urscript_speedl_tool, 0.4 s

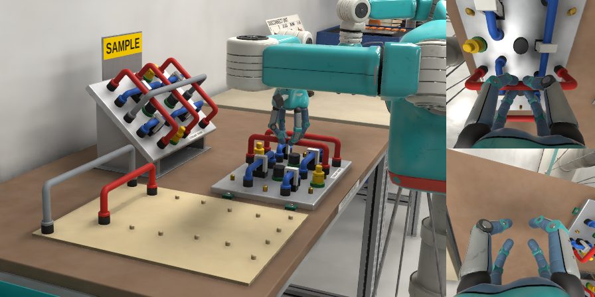R 349 324 1771, 0 100 0, -83 0 -55, 41, tips 0 -27 123, 27 0 124, 0 27 123, -27 0 123. L 162 386 1446, 1 100 0, -93 0 -36, 16, tips 0 14 122, 14 0 122, 0 -15 122, -15 0 122. Base. Camera 477, 1 27 96, 100 -3 0

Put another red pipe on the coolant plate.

speedl(in_tool([0.000, 0.000, 0.000, 0.00, 0.00, 0.00]), a=5) # right
rq_move(171) # right
set_thumb([0.000, 0.000, 0.000]) # right
set_index([0.000, 0.000, 0.000]) # right
set_middle([0.000, 0.000, 0.000]) # right
set_ring([0.000, 0.000, 0.000]) # right
speedl(in_tool([-0.001, 0.000, 0.011, 0.00, 0.00, 0.00]), a=5) # left
rq_move(253) # left
set_thumb([0.000, 0.000, 0.000]) # left
set_index([0.000, 0.000, 0.000]) # left
set_middle([0.000, 0.000, 0.000]) # left
set_ring([0.000, 0.000, 0.000]) # left
set_base([0.000, 0.000, 0.000])
